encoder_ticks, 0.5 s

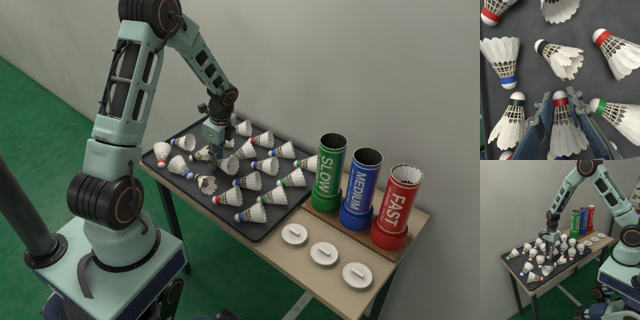R joints -9 37 -3 113 27 32 72, 476 111 42, -1 21 -98, 100 4 0, 25. Torso joints 280. Camera -214 -517 845, 60 46 -66, 56 -82 -6
1942,2470,2012,3330,2350,2411,2864,25,280

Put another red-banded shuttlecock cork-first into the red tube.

1907,2363,1965,3321,2298,2524,2925,21,280
